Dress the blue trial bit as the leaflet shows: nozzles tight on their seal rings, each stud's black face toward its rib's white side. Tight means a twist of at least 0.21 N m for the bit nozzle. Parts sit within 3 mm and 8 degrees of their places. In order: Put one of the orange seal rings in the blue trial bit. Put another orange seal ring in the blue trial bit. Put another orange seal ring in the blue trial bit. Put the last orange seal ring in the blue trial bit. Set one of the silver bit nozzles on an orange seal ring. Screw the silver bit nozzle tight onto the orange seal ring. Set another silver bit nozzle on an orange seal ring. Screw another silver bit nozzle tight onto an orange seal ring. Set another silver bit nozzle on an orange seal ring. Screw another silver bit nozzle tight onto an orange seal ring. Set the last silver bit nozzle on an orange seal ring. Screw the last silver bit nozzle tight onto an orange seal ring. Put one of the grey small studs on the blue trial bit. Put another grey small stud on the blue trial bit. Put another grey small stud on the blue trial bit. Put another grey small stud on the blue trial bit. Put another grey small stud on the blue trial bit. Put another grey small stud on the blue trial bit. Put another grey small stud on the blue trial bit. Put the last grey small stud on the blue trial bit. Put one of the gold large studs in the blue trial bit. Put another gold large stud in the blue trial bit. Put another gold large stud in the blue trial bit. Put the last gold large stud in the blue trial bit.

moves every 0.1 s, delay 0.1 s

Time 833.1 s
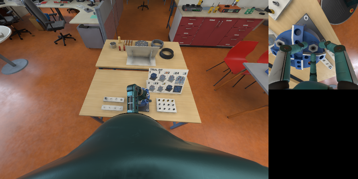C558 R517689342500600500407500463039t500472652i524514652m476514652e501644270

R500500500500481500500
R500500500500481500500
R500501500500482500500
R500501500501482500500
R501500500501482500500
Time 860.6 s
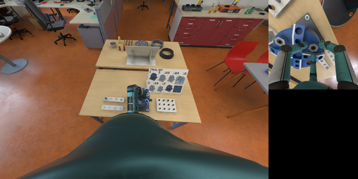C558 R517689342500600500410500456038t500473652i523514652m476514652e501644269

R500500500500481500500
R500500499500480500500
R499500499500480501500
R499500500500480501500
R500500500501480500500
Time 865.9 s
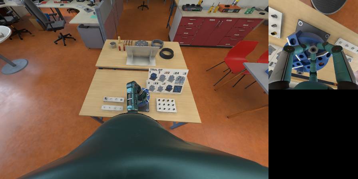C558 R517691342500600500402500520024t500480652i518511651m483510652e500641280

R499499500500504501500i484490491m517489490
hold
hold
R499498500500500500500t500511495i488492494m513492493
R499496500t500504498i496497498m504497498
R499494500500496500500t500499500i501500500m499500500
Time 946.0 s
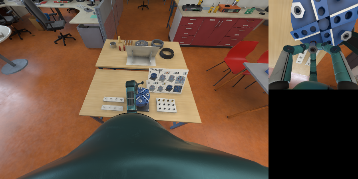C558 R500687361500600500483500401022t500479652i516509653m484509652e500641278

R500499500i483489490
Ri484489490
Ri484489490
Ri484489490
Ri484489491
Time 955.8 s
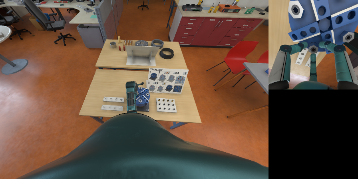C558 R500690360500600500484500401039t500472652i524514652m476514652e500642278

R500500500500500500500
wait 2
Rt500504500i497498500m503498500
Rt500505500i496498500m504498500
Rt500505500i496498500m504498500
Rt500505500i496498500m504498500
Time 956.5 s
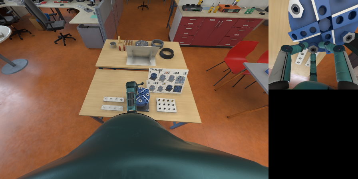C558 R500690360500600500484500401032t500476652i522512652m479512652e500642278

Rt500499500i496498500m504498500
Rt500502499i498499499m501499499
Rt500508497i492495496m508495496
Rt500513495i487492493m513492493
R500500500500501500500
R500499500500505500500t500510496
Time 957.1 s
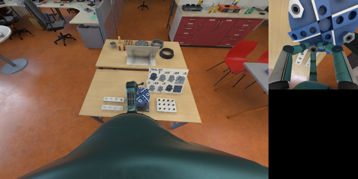C558 R500690360500600500484500401026t500479652i519511652m482510652e500642278

R500499500500510500500
R500499500500515500500
R500500500500519500500
R500500500500520500500
R500499500500520500500
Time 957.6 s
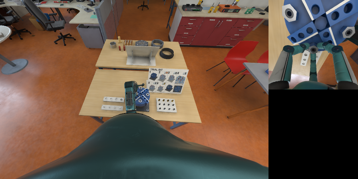C558 R500690361500600500462500408026t500479652i519511652m482510652e499641279

R500499500500520500500
R500500500500521500500
R500500500500521500500
R500500499500520499500
R500500500499520500500
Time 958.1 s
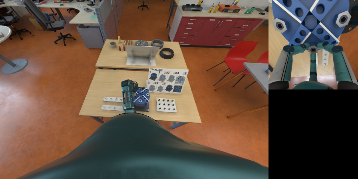C558 R500690361499600500431500427026t500479652i519511652m482510652e497640283

R500500500499520500500
R500499500500520500500
R500499500500520500500
R500499500500520500500
R500499500499520500500
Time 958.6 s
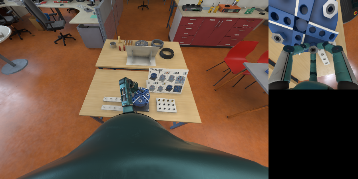C558 R500690361500600500412500453025t500479652i519511652m482510652e495638287

R500499500500520500500
R500499500500520500500
R499499500500520500500
R499499500499521500500
R499499500499521500500
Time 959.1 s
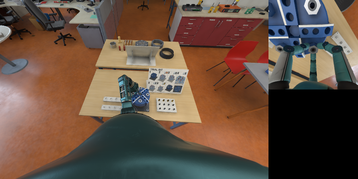C558 R500690361500600501401500486025t500479652i519511652m482510652e494634293

R499499500500520500500t500512495i487492494m513492493
R499499500500520500500t500511495i488493494m512492494
R499499500500519500500t500512495i486491493m514491493
R499499501500516500500t500514494i484490492m516490491
R499499501500512500500t500515493i483490491m517489490
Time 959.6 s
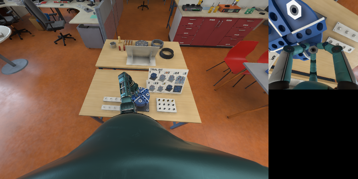C558 R500690361500600500403500522025t500479652i518511652m482510652e493630299

R499499501500508500500m517490491
R499499501500505501500
hold
hold
Rt500512495i486491493m514491493
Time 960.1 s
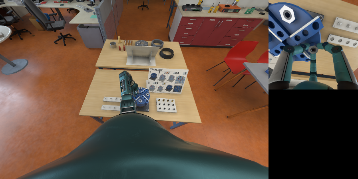C558 R500690361500600500407500536025t500479652i518511652m483510651e493628302

R499497500500499500500t500505498i494496497m506496497
R499495500500494500500t500499500i501500500m499500500
R499494500500488500500t500499500
R500495499500484500500t500499500i501501500m499501500
R500499498500482500500t500499500i502501500m498501500
R500500499500480500500t500497500i503502500m496502500
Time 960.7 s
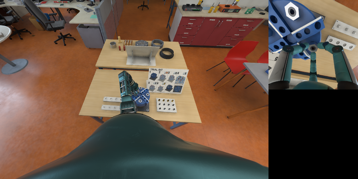C558 R500688361500600500402500520028t500477653i520511652m481511652e493630298

R500501501500480500500t500496500m496502500
R500500501500481500500i502501500
R500500500500481500500t500498500m498501501
R500500499501481500500i501501501m498501501
R500500499501481500500
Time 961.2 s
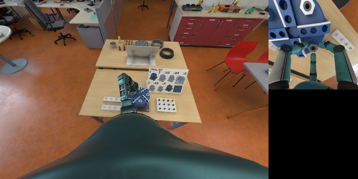C558 R500689361500600499401500485037t500473653i523513652m477513652e494634292

R500500499500481500500
R500500500500481500500
R501501500500481500500
R501500500500481500500
R500500500500480500500
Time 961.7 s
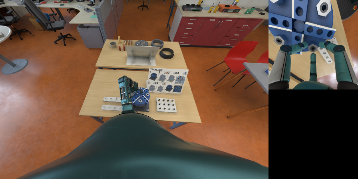C558 R500689361500600500412500453038t500472653i524514653m476514653e495637287

R500500500501481500500
R500500500501481500500
R500500500500481500500
R500500501500481500500
R500500500500481500500
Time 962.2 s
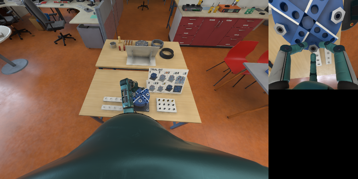C558 R500688361500600500433500426038t500472653i524514653m476514653e497640283

R500500500500481501500
R500500500500481501500
R500501500500481500500
R500502499501481500500
R500503500501485500500
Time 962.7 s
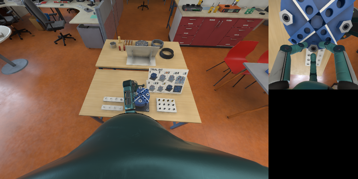C558 R500689361500600500459500409038t500472653i524514653m476514653e498641280

R500504500500490500500
R500503500500494500500
R500502500500496501500
hold
hold
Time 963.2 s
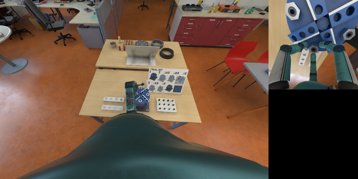C558 R500690361500600500476500403038t500472653i524514653m476514653e500642278

hold
Rt500505500i495497500m505497500
hold
Rt500505500i495497500m505497500
Rt500505500i499499500m505497500
Rt500505500m505497500
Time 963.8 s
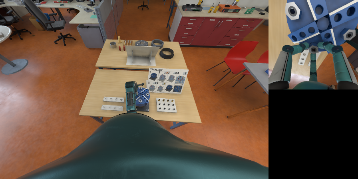C558 R500690361500600500476500403029t500477653i520512653m481511653e500642278

Rt500503499i494496498m504497498
Rt500508496i486492494m511494494
Rt500511494i483490491m514492491
R500500500500502500500i484491492m514492493
R500499500500506500500m513493493
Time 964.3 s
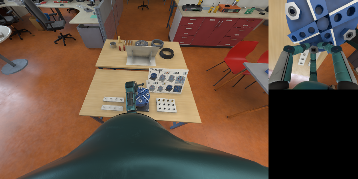C558 R500690361500600500475500403024t500480652i518511653m483510652e500642278

R500499500500510500500i486492493
R500499500500515500500
R500499500500518500500
R500499500500519500500
R499499500500520500500
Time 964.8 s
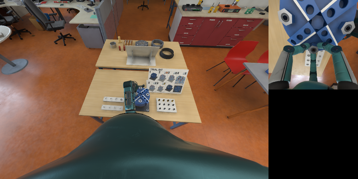C558 R500690361500600500454500411024t500480652i518511653m483510652e499641279

R499499500500520500500
R499499500500519499500i485491492m514492492
R500499500500519499500t500512495i483490491m516491492
R500499500500519500500t500510495i485491492m514492493
R500499500500519500500t500510496i486492493m513493494
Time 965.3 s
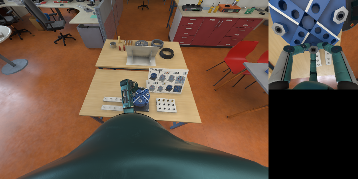C558 R500690361500600500424500435024t500480652i518511653m483510652e496639284

R500499500500519500500
R500499500500519500500
R500499500500520500500
R500499500499519500500
R500499500499519500500
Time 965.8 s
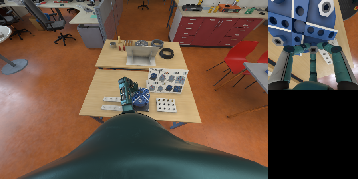C558 R500690361500600500407500464024t500480652i518511653m483510652e494636289

R499499500500519500500
R499499500500519500500
R499499500500519500500i485491492m514493492
R500499500500519500500t500512494i483490491m515492491
R500500499500519500500t500514493i482489490m517491490
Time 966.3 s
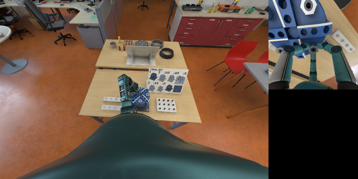C558 R500690361500600500400500497024t500480652i518510652m483510652e493633295

R500500499500520500500t500510496i486492493m512493494
R500499499499520500500
R500499499499518500500
R500499500500514500500
R499499500500511500500
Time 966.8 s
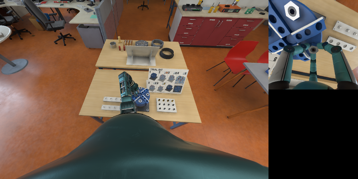C558 R500690361500600500404500529024t500480652i518510652m483510652e493629300

R499499500500507501500
R500500500500504501500
R500500500500502500500t500512494i485491492m515492492
Rt500510495i487492493m513493493
hold
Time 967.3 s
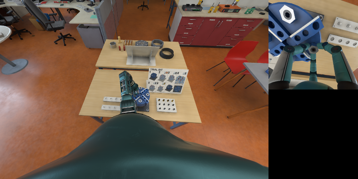C558 R500690361500600500407500536024t500480652i518510652m483510652e493628302

Rt500510496
R499499500t500505498i493496497m506496497
R499498500t500501500i500500501m500500501
R499496500500497500500t500499500i501500500m499500500
R500495500500491500500t500499500i501501500m499501500
R500495500500485500500t500498499i502501499m499501499
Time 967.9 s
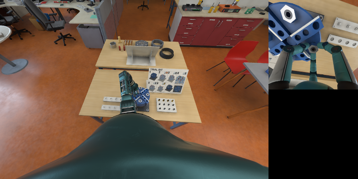C558 R500689361500600500405500531028t500477653i520511653m481511653e493629301

R500497499500481500500t500498499i502501499m498501499
R500499499500480500500t500495500i504502500m495503500
R500501499500480500500
R500501501500480500500t500498500
R500501500500480500500
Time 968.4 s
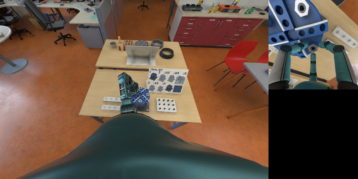C558 R500689361500600500400500501038t500472652i523513653m477513652e493632296

R500500500500480500500
R500500500500480500500
R500499501501480500500
R500499500501480500500
R500500500500480500500
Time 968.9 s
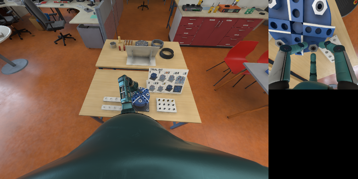C558 R500688361500600500408500462038t500472652i524514653m476514653e494636289

R500501500500480500500
R500501500500480500500
R500501499500480500500
R500500500500480501500
R501500500500480501500
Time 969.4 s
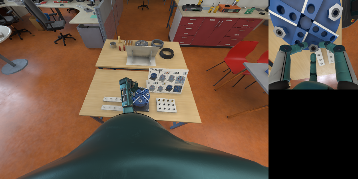C558 R500689361500600499427500432038t500472652i524514653m476514653e496639284

R501499500501480500500
R500500500501480500500
R499500499500480500500
R500500500500480500500
R500500500500480500500
